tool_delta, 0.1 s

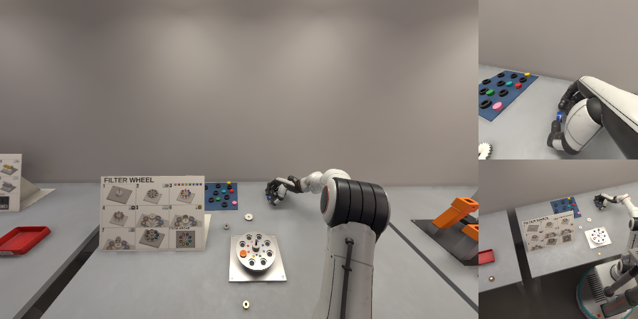R 162 619 698, -61 79 -8, -12 0 99, 17, tips 24 39 155, 24 94 157, 9 61 106, -14 57 94, -30 56 85. Base. Camera 629, 0 47 88, 100 0 0

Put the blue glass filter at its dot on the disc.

R495500499508500490499t500501500i500499500m500500500r500500500l500500500 B500500500
